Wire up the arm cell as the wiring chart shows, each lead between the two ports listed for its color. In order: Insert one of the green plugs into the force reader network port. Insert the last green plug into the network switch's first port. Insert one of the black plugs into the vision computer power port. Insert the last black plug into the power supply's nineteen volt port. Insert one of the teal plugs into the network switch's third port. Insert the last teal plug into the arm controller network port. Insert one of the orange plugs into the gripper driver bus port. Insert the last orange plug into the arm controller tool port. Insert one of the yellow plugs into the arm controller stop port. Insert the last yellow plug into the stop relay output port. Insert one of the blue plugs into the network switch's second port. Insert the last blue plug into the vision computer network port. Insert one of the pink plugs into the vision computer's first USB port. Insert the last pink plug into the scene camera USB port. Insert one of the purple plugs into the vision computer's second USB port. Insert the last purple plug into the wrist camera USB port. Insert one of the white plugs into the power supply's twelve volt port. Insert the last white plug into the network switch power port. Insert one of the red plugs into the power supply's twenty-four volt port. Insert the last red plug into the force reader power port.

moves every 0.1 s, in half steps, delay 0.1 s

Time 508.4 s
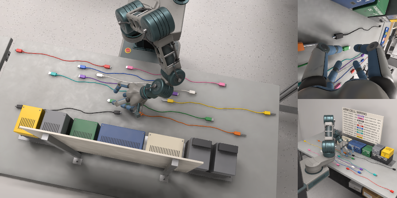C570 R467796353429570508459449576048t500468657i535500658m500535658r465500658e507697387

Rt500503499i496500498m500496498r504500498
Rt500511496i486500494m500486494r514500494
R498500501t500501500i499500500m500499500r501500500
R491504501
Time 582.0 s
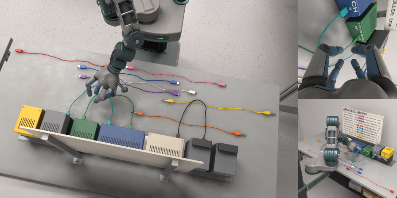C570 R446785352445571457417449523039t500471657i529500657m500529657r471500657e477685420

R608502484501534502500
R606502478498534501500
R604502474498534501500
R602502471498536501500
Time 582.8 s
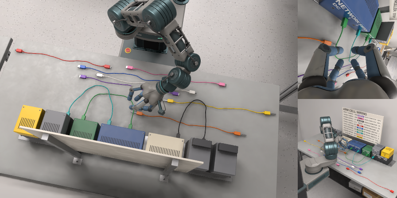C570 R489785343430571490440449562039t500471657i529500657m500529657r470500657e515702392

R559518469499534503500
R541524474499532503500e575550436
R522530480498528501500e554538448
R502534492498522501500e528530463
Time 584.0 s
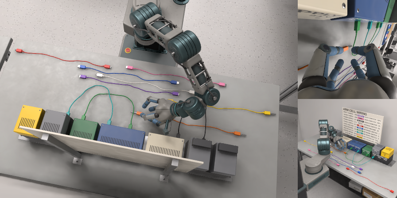C570 R498796336430570515466449579039t500471657i529500657m500529657r470500657e530715376

R467520506e479486498
R472522505
R478522503
R487518502
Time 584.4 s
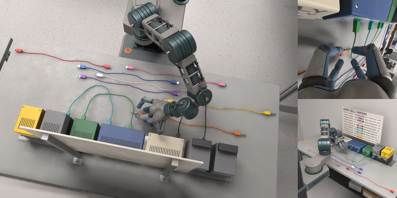C570 R491800337430570515466449579039t500471657i529500657m500529657r470500657e526714375

R493514500
hold
R498504501
Rt500498501
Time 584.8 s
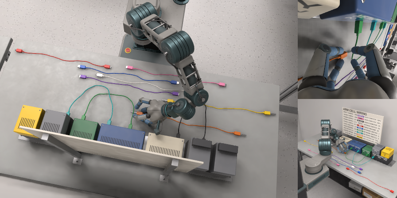C570 R490803338430570514466449579038t500472657i529500657m500529657r472500657e526715375

Rt500503501i495500500m500496501r503500501
hold
Rt500504500i495500500m500495500r503500501
Rt500505500i495500500m500494500r504500501
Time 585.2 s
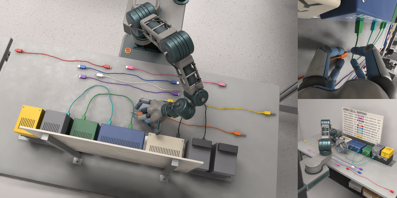C570 R490803338430570514466449579031t500475658i526500657m500526658r475500657e526715375

Ri496500500r504500500
Rt500507497i489500495m500488495r511500495
Rt500512493i482500490m500482490r519500490
Rt500508495i488500493m500488493r514500492
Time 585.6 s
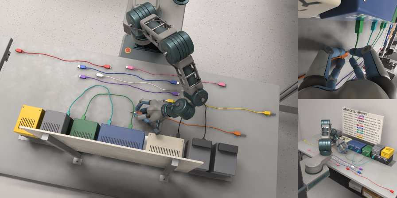C570 R490803338430570514466449579019t500479657i518500655m500517656r478500657e526715375

Rt500505497i498500498m500498498r510500495
Ri500500501m500501500r510500495
Rt500508497i497500499m500497499r513500494
Rt500509496i494500497m500494497r515500493
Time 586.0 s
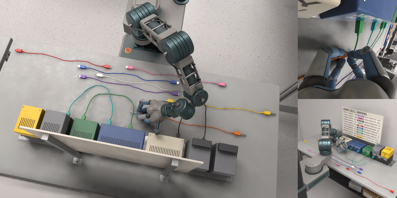C570 R490803338430570514466449579014t500479656i512500652m500512652r479500656e526715375

hold
R502500499i496500498m500496498
R508498497r514500493
R518494497
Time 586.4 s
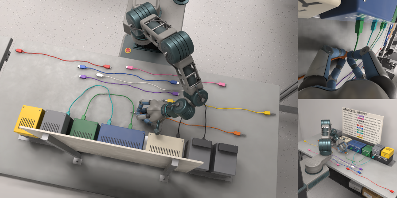C570 R490803338430570515466449579012t500480656i511500652m500510652r479500656e526715375

R527494496
R533496494
R538498491t500507497i497500499m500497499r513500494
R540498492
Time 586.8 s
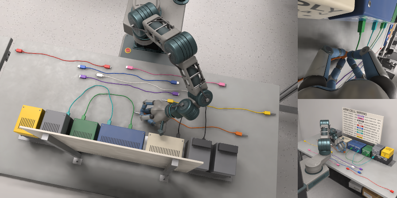C570 R496802336430570515466449579012t500480656i511500652m500510652r479500656e532717374

R539498493
R531494493
R519484496498494501500i498500498m500498498e523486506
R509470499498486501500t500508496i496500497m500496497r514500493
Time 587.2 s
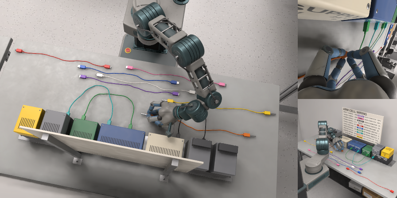C570 R504801335430570514465449579012t500480656i511500652m500511652r479500656e538719375

R495452503500478500500t500510495i493500495m500493495r517500491
R482442505500472500500t500509496i495500497m500495497r516500492
R464436508500468500500t500510495i494500496m500494496r518500491
R449434511500464500500t500509496i495500497m500495497r516500492
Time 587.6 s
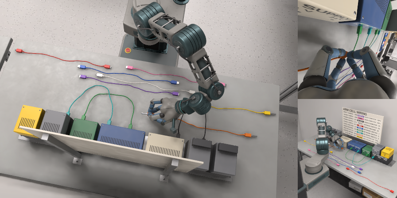C570 R502790335428570501452450572011t500480656i511500651m500510651r479500656e532703383

R433438515502464499500t500511494i492500495m500492495r519500489
R420442519502464499500t500514493i488500493m500488493r523500487
R412450520500464500500t500516491i485500490m500485490r527500484
R403456521500464500500t500518490i482500488m500482488r530500481
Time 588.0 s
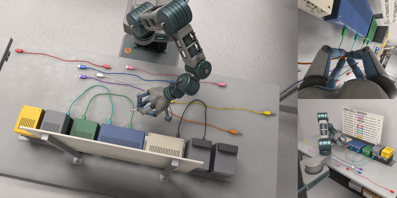C570 R487777338431570481434450556010t500480655i510500651m500509651r479500656e513686397

R397464523500466500500t500521488i479500485m500479485r533500478
R395472524502466499500t500521488i478500484m500478484r535500476
R392482524502466499500
R392490524500468500500e389482579
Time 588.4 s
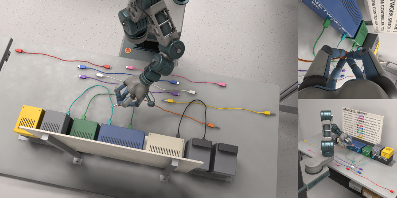C570 R465770342439570464421450536008t500481655i509500651m500508651r480500656e489678414

R391496525500468500500e389490579
R389502523502466499500e395494580
R391508522502464499500e404498579
R394512522500464500500e414502576
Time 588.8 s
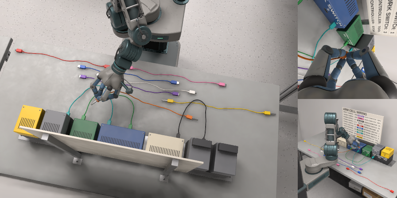C570 R441770346450570450415449515008t500481655i509500651m500508651r480500656e467677430

R398514522499462498500e425504567
R403518518501462497500
R410520511501462497500
R417522504499462498500
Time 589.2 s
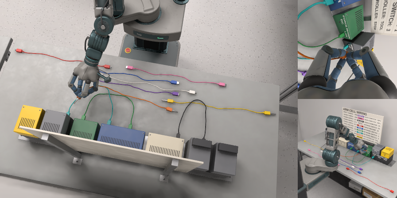C570 R420774351465571439414450491008t500481655i509500651m500508651r480500656e453678441

R428520494499464498500
R441518485499466498500
R459516475499472498500
R473512472500480500500
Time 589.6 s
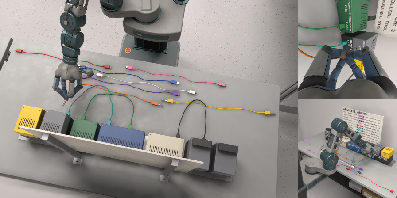C570 R407778349482571432419450469008t500481655i509500651m500508651r480500656e440683439

R488508479500490500500t500519490i481500487m500481487r532500479
Rt500513493i488500492m500488492r525500485
Rt500508497i496500498m500496498r517500491
Rt500507497i497500498m500497498r515500492
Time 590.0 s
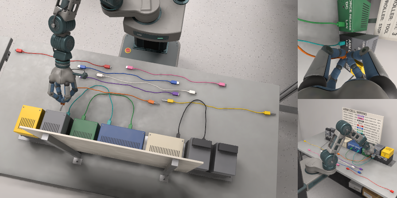C570 R404779345487571431421450464009t500480655i510500651m500509651r480500656e437684437

R501500497500498500500
R499500491502498499500
R498500487504500499500
R498500487
